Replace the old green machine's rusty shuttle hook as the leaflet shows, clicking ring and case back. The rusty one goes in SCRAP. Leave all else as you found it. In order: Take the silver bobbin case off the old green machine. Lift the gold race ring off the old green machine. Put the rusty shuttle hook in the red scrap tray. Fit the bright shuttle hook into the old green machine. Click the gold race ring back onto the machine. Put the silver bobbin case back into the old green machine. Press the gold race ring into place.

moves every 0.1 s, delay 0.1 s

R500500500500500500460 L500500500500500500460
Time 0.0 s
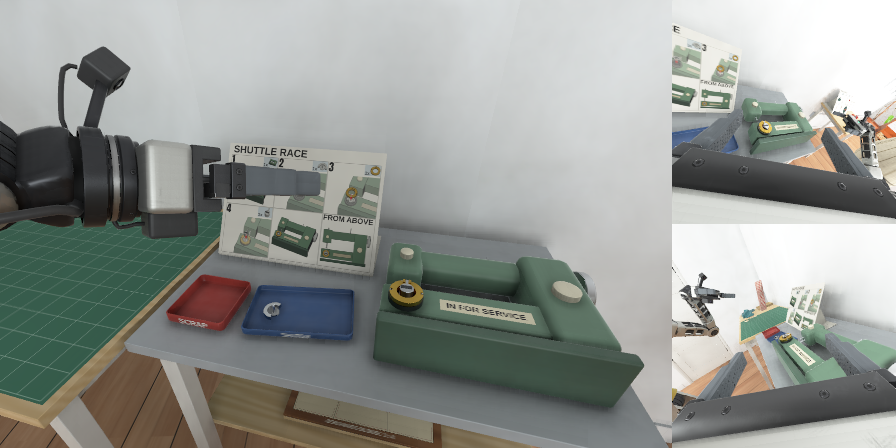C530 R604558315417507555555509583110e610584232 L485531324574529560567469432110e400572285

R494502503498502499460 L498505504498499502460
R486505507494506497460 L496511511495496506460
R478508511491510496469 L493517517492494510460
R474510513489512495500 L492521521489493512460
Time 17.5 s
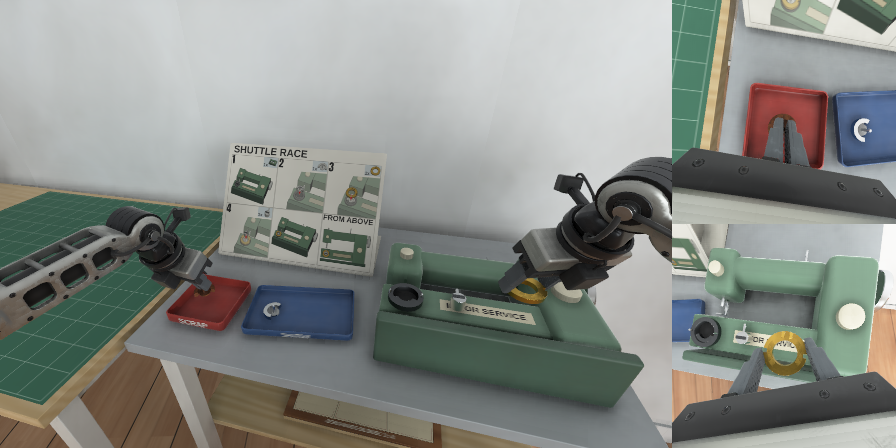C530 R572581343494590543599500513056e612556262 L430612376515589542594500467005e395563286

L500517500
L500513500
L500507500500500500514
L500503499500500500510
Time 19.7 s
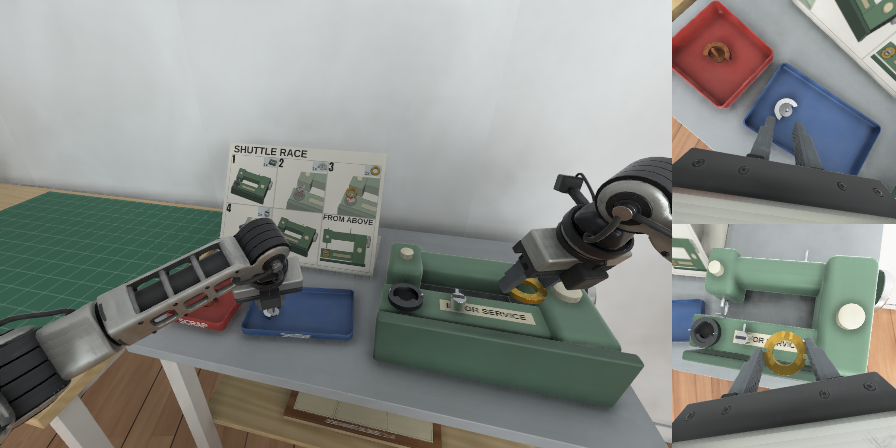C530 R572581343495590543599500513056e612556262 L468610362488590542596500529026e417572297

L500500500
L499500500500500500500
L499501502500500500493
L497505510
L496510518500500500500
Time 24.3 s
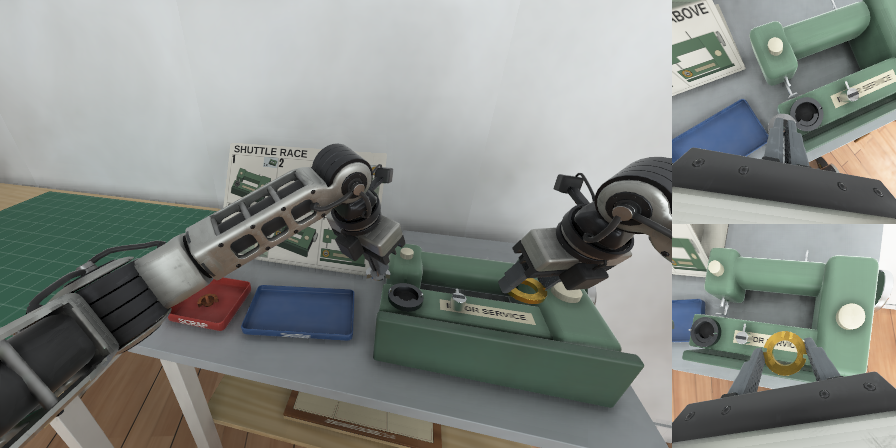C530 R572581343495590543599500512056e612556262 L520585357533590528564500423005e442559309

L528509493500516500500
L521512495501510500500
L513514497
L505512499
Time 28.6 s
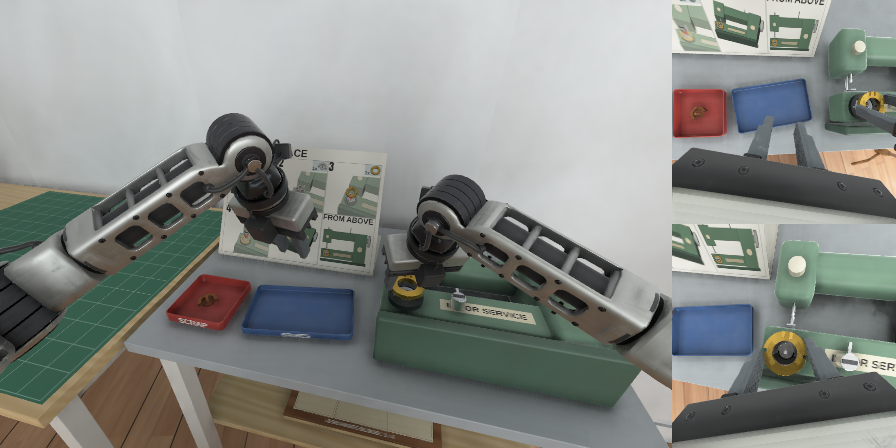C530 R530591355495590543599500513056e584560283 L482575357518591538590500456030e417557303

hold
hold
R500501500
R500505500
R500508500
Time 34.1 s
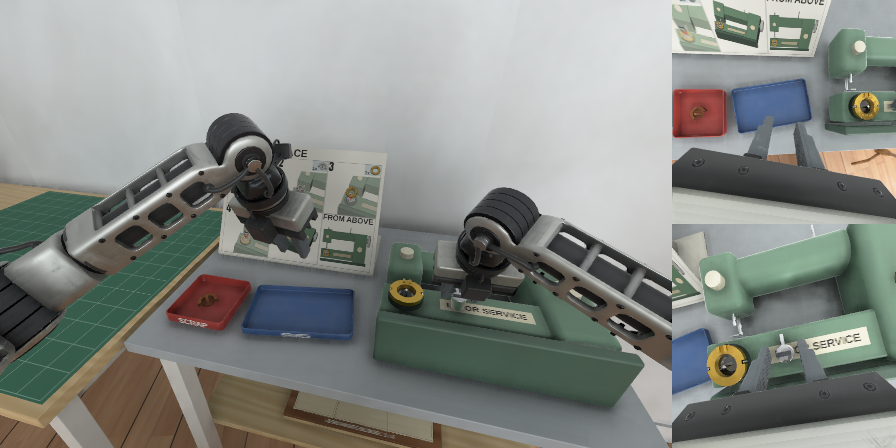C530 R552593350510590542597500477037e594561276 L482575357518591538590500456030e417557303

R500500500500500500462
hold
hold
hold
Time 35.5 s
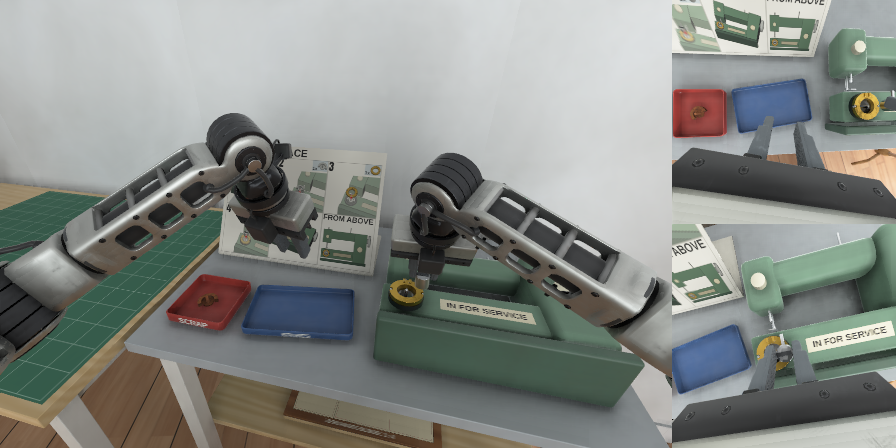C530 R534585354511590542597499477023e581557285 L482575357518591538590500456030e417557303

R490506502
hold
R500502500
hold
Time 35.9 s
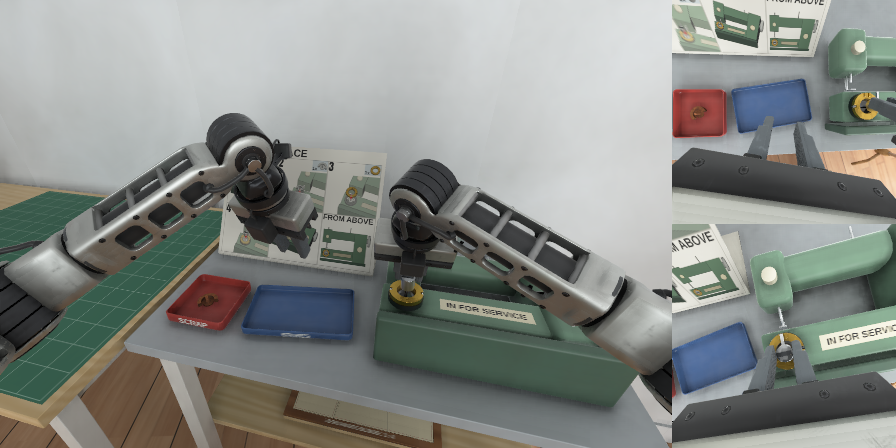C530 R531587355511590542597499477023e577557286 L482575357518591538590500456030e417557303

hold
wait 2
R500501500500500501500
R500504500
R500507500
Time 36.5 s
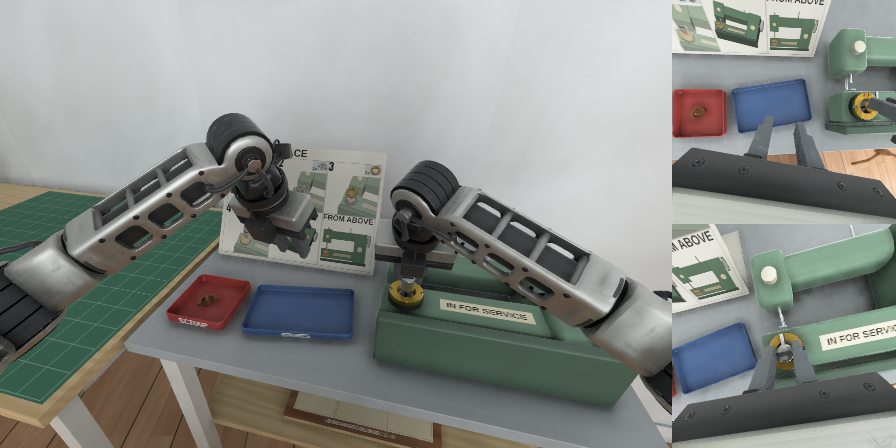C530 R531587355510590542597500477023e577557286 L482575357518591538590500456030e417557303

hold
R500502500
hold
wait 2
R500496500
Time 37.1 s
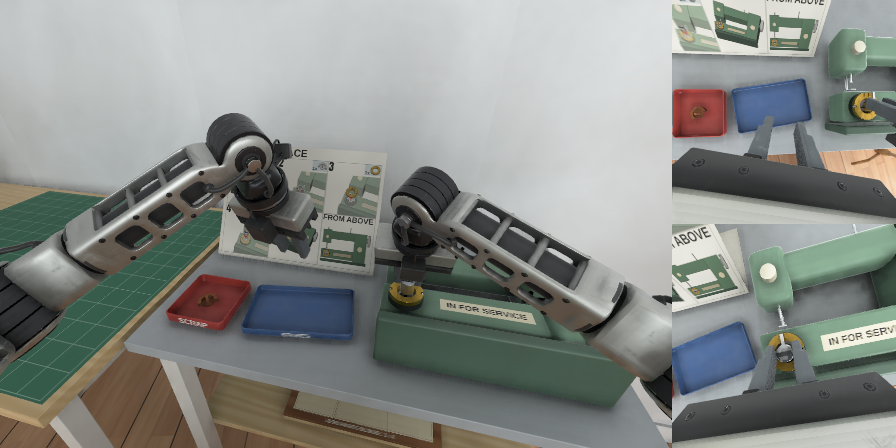C530 R531589355510590542597500477023e577558286 L482575357518591538590500456030e417557303

R500492500
R500493500
hold
R500499500
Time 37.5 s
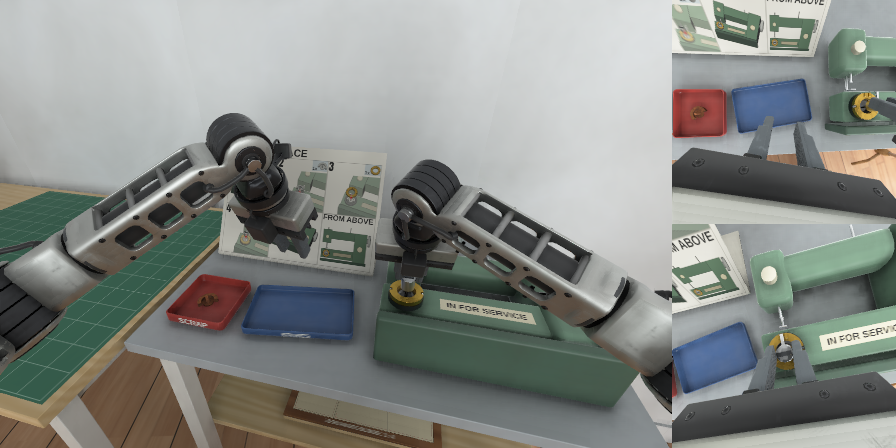C530 R531587355510590542597500477023e577557286 L482575357518591538590500456030e417557303

hold
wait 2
R499502501500501500500
R499505501
R499508500
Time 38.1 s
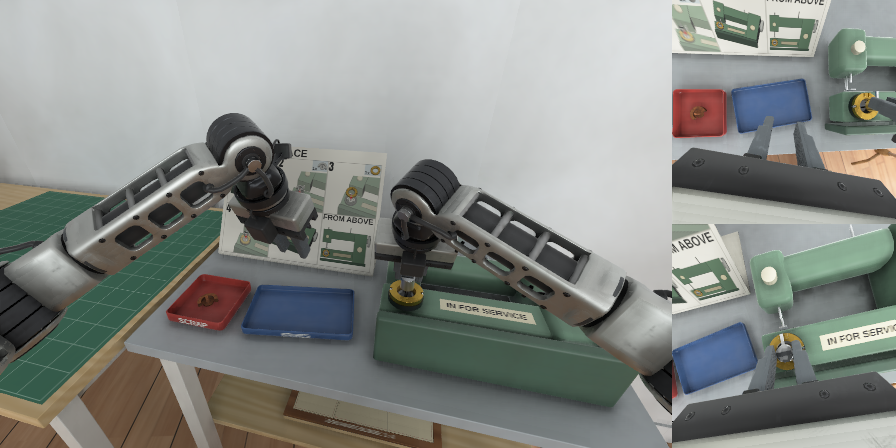C530 R530587355510590542597500477023e577557286 L482575357518591538590500456030e417557303

hold
hold
hold
R500496500
R500492500
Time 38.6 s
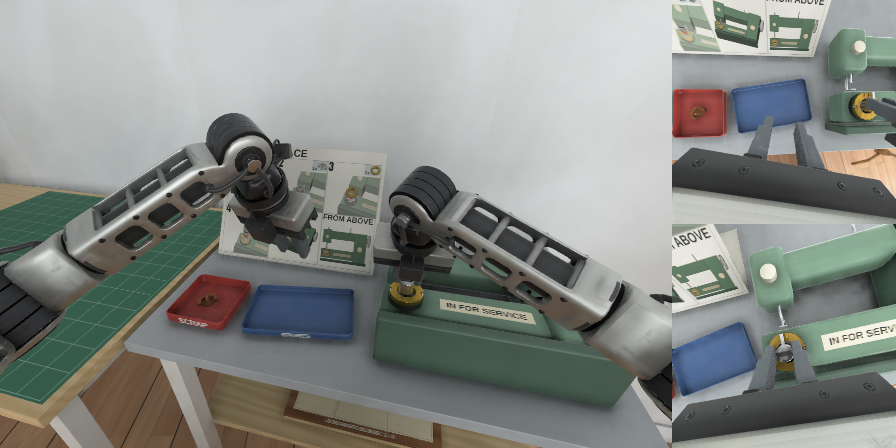C530 R530589355510590542597500476023e577558286 L482575357518591538590500456030e417557303

R500493500
hold
hold
R500500500500501500500
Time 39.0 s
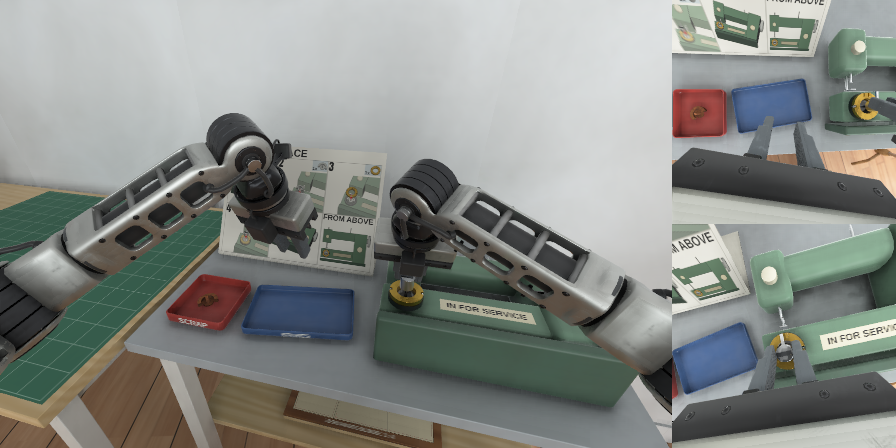C530 R530587355510590542597500477023e577557286 L482575357518591538590500456030e417557303

R500502499
R500505499
R501508500
hold
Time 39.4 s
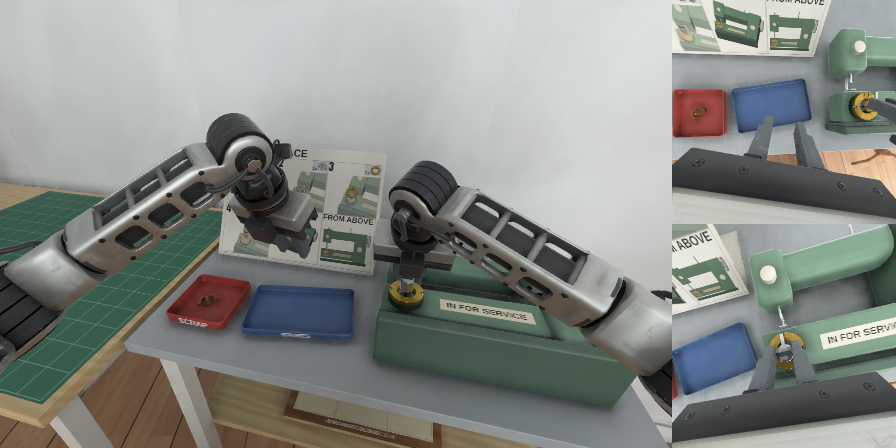C530 R530588355511590542597500476023e577558286 L482575357518591538590500456030e417557303

R500502500
hold
hold
R500505500500500500504
R500509500
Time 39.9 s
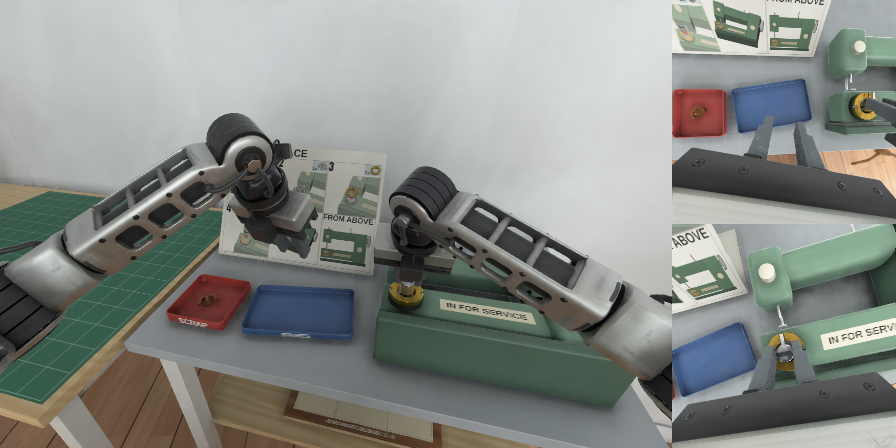C530 R531589355511590542597500476023e577558286 L482575357518591538590500456030e417557303

R500509500
R500506500
R500505500
R500504500
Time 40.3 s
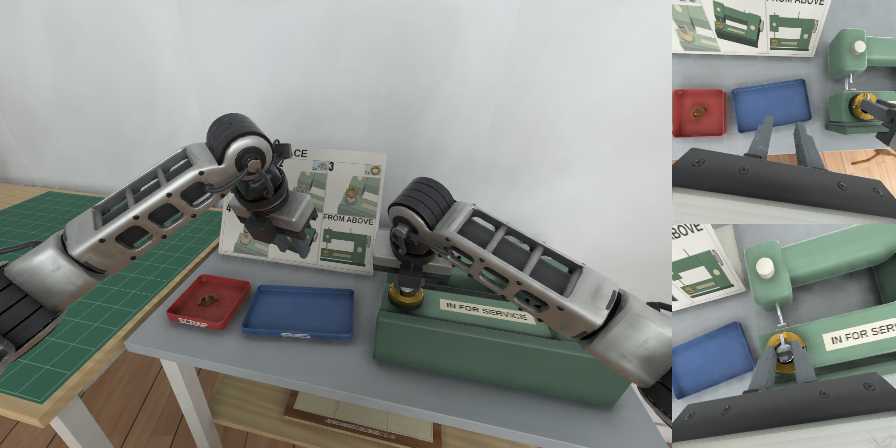C530 R531592355511590542597500476023e577560285 L482575357518591538590500456030e417557303

R500504500
R500504500500500500500
hold
hold
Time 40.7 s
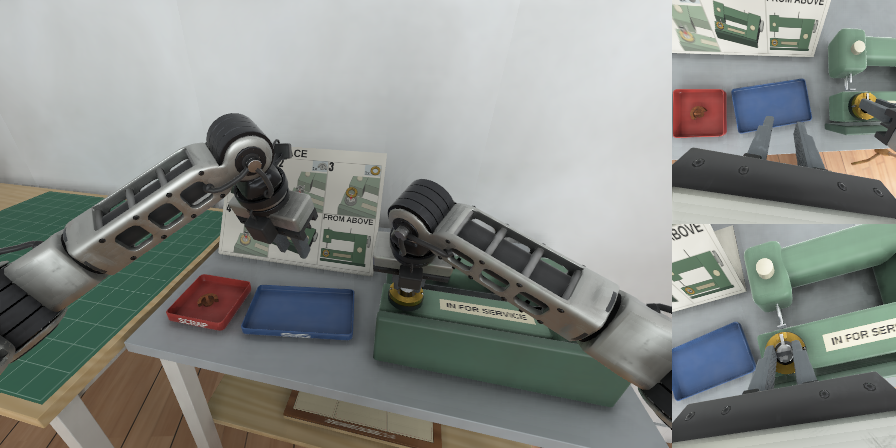C530 R531592355511590543597500476023e577560285 L482575357518591538590500456030e417557304

R500501499499500500507
R500499499
hold
hold
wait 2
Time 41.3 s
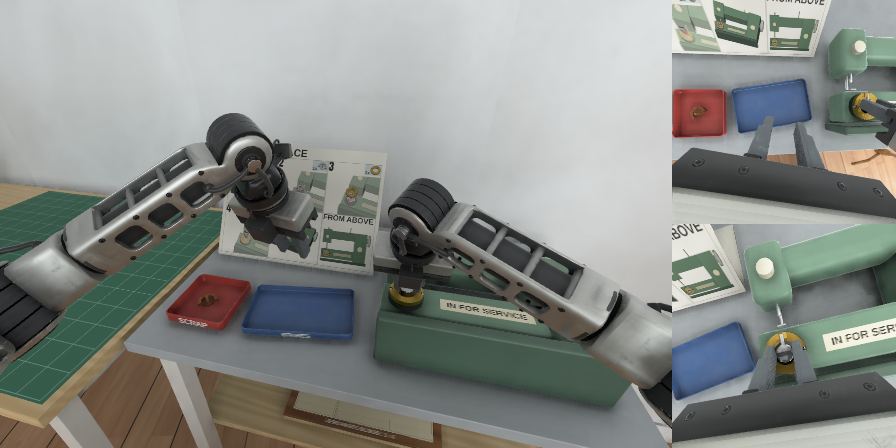C530 R531592355511590542597500476023e577560285 L482575357518591537590500456030e417557303

R500501500
R500503500
R500504500
R500504500500500500514
R500504499500500500507
R500503500
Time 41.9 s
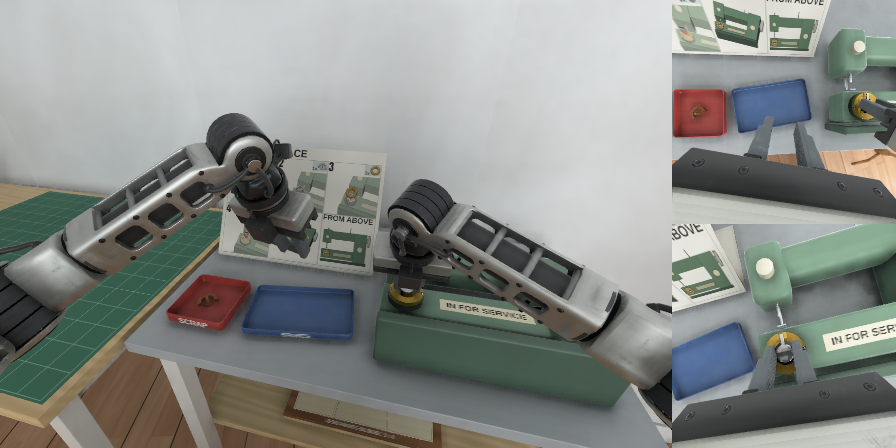C530 R531593355511590542597500476032e577560285 L482575357518591538590500456030e417557304

R500502500
R500500500
R500493500
R501483499
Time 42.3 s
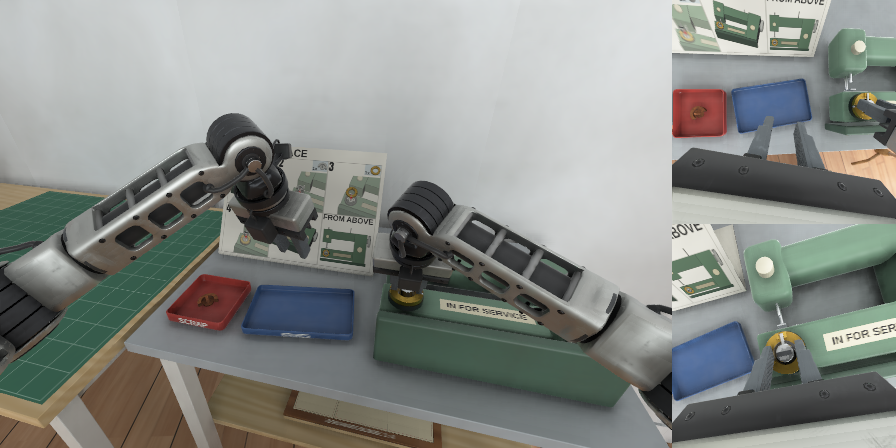C530 R531593355511590542597500476030e577560285 L482575357518591537590500456030e417557303

R503469496
R508461490500500500540
R515461482e520479498
R521467474e530477493
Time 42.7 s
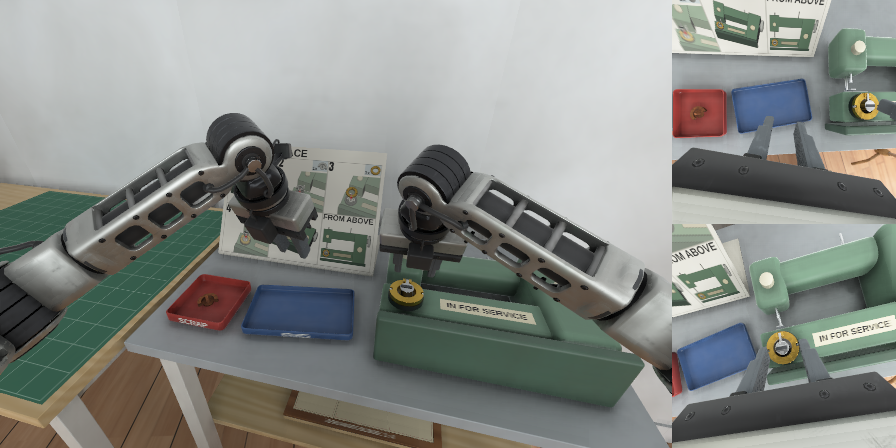C530 R533580352511590543597500476057e579555286 L482575357518591537590500456030e417557303

R524473471e535474489
R523478471e533474487
R518484477e526477488
R512490485e517483491
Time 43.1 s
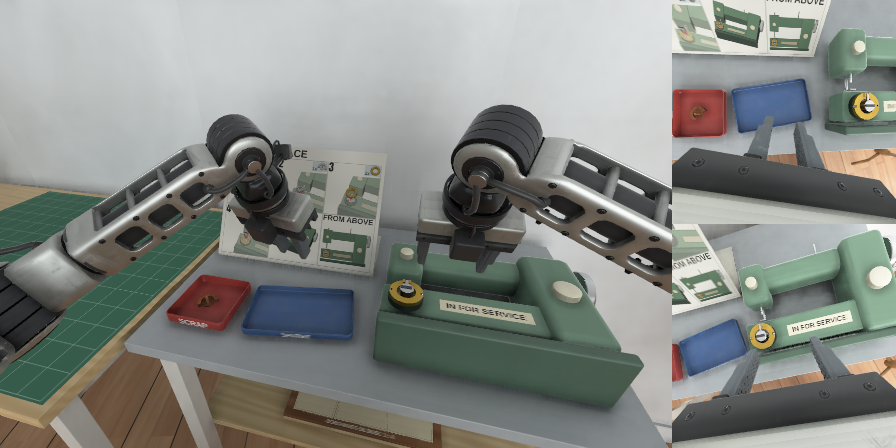C530 R542569340511590543597500476070e593545282 L482575357518591537590500456030e416557303

R506495493e509489495
hold
hold
hold
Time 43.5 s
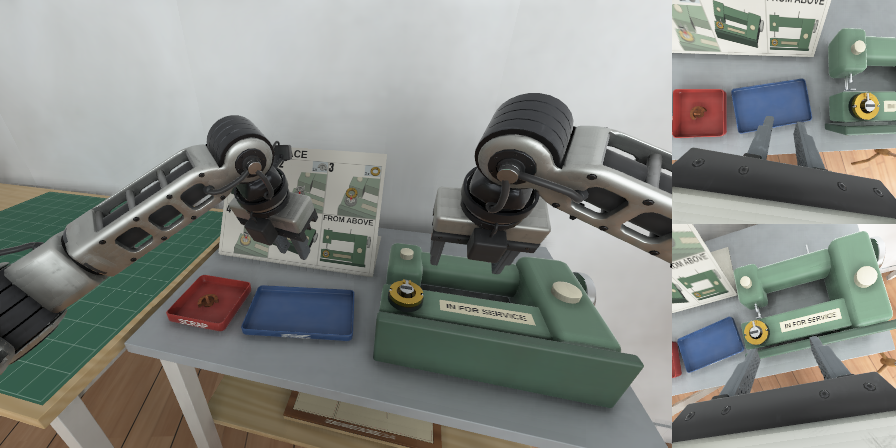C530 R545567338511590543597500476070e597540279 L482576357518591537590500456030e416557303

hold
hold
hold
hold
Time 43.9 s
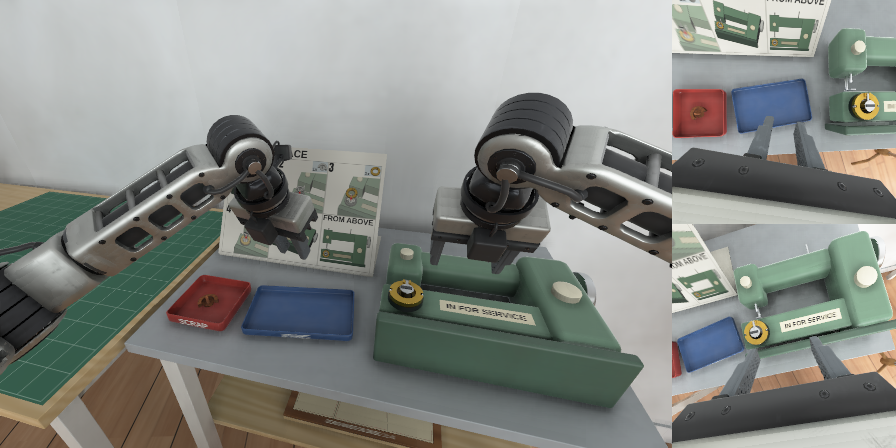C530 R545567338511590542597500476070e597540279 L482576357518591538590500456030e416557303

hold
hold
hold
hold
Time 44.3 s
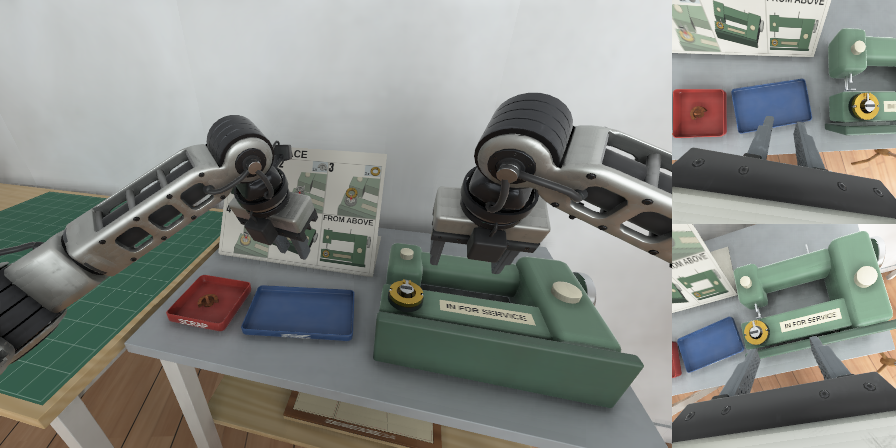C530 R545567338511590542597500476070e597540279 L482576357518591538590500456030e416557303

done
